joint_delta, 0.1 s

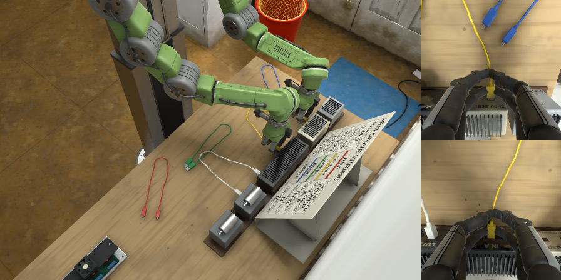R joints -29 11 13 68 143 113 79, 461 13 49, -1 -1 -100, -4 100 -1, 0, tips 18 0 145, 18 8 147, -18 13 145, -18 -12 145. L joints -2 1 14 80 140 118 50, 462 181 49, -2 0 -100, 4 100 0, 0, tips 19 1 146, 18 -7 147, -18 -12 146, -18 13 145. Torso joints 845. Base. Camera 790 -643 1240, -36 38 -85, 75 66 -3

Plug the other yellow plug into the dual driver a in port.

R507525491476506484501500t500531475i500453461m500455468r500544468 L502525494478505489504501t500466474i500546461m500543468r500457469 B500500500
